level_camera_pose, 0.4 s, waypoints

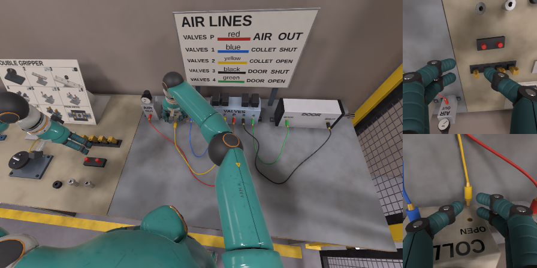R -177 675 505, -19 98 8, -98 -19 2, 18, tips 0 -18 145, 12 17 147, -12 17 146. L -457 531 302, 2 99 10, -96 0 29, 40, tips 0 29 145, 12 -28 147, -12 -28 146. Base. Camera 732, -7 85 53, 100 8 0
R456669376481598508402481502018t500500500i500500500m500500500 L386633325502599510404500529040t500500500i500500500m500500500 B500500500

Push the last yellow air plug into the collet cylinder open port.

R455672376491599508400491501021t500499500i500502500m500502500 Li500499500
